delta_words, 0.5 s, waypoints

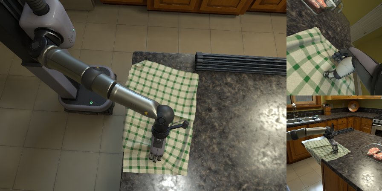R 62 834 53, 2 100 -4, -24 -3 -97, 49, tips 12 9 104, 18 70 105, 3 70 105, -11 70 102. Camera 1767, 0 95 33, 100 0 0

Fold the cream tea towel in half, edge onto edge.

R down 2 close 10t501505500i500496500m500495500r500496500
